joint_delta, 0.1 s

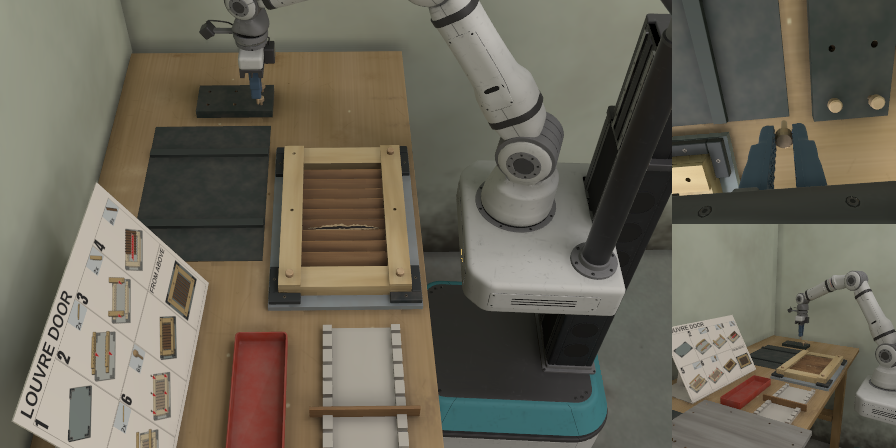R joints 17 29 87 0 64 -20, 610 -169 96, 0 1 -100, 5 -100 -1, 13. Torso joints 380. Base. Camera 374 1135 1175, 3 -66 -75, -100 -5 0

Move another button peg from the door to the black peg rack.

R516554412499531485487 B500500500
